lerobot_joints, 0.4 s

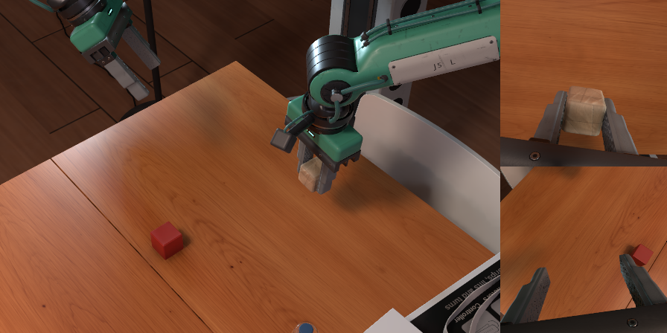R joints 77 3 -60 73 98 -93 113, 573 148 221, -33 49 -81, 71 69 13, 75. L joints -35 111 23 123 100 -66 37, 448 388 113, 2 -8 -100, -7 -99 8, 35. Torso joints 525. Camera 1025 933 952, -44 -53 -72, -76 64 -1
{"right_j1.pos": 76.8, "right_j2.pos": 2.6, "right_j3.pos": -59.9, "right_j4.pos": 73.3, "right_j5.pos": 98.3, "right_j6.pos": -93.3, "right_j7.pos": 113.3, "right_grip.pos": 68, "left_j1.pos": -34.6, "left_j2.pos": 110.5, "left_j3.pos": 23.1, "left_j4.pos": 123.2, "left_j5.pos": 100.4, "left_j6.pos": -66.1, "left_j7.pos": 37.1, "left_grip.pos": 32, "t1.pos": 525.2}

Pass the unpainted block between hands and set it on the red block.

{"right_j1.pos": 71.7, "right_j2.pos": 1.1, "right_j3.pos": -57.7, "right_j4.pos": 75.4, "right_j5.pos": 97.6, "right_j6.pos": -84.0, "right_j7.pos": 126.5, "right_grip.pos": 68, "left_j1.pos": -39.9, "left_j2.pos": 122.0, "left_j3.pos": 32.4, "left_j4.pos": 119.0, "left_j5.pos": 113.3, "left_j6.pos": -56.6, "left_j7.pos": 52.9, "left_grip.pos": 0, "t1.pos": 525.1}
